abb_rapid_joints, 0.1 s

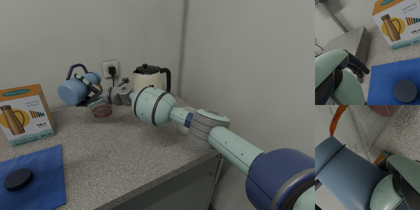R joints 71 23 -66 54 136 -22 101, 817 -56 1111, 51 70 51, 42 31 -85, 85, tips 15 -6 124, 21 97 125, 3 91 127, -13 95 122. L joints 108 43 -99 111 66 -93 96, 567 197 1085, 0 0 -100, -88 -48 0, 83, tips 15 2 125, 24 -96 126, 6 -96 126, -10 -41 66. Torso joints 416. Camera 129 -44 1385, 75 -42 -51, -49 -87 1
T_ROB_R: MoveAbsJ [70.8,22.7,-66.4,54.3,136.2,-22.1,100.9], vmax, fine, tool0;
T_ROB_R: g_MoveTo 85.2;
T_ROB_R: Set_thumb [14.7,-5.9,124.3];
T_ROB_R: Set_index [21.0,97.1,125.4];
T_ROB_R: Set_middle [3.1,91.3,126.5];
T_ROB_R: Set_ring [-12.7,95.2,121.7];
T_ROB_L: MoveAbsJ [108.3,42.6,-98.9,111.5,66.1,-92.6,96.4], vmax, fine, tool0;
T_ROB_L: g_MoveTo 83.1;
T_ROB_L: Set_thumb [15.4,2.1,124.6];
T_ROB_L: Set_index [23.8,-96.1,125.7];
T_ROB_L: Set_middle [5.9,-95.8,125.8];
T_ROB_L: Set_ring [-10.0,-40.5,65.6];
Set_torso [416.0];

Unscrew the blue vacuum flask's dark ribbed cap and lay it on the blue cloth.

T_ROB_R: MoveAbsJ [71.0,22.7,-66.5,54.5,136.4,-22.2,101.6], vmax, fine, tool0;
T_ROB_R: g_MoveTo 70.2;
T_ROB_R: Set_thumb [15.8,29.7,126.8];
T_ROB_R: Set_index [20.4,78.1,127.7];
T_ROB_R: Set_middle [4.4,70.6,123.2];
T_ROB_R: Set_ring [-12.4,91.3,121.9];
T_ROB_L: MoveAbsJ [108.3,42.7,-98.9,111.7,66.1,-92.6,96.4], vmax, fine, tool0;
T_ROB_L: Set_thumb [15.4,2.1,124.5];
T_ROB_L: Set_index [23.7,-96.0,125.7];
T_ROB_L: Set_middle [5.9,-95.3,125.8];
T_ROB_L: Set_ring [-10.0,-40.5,65.7];
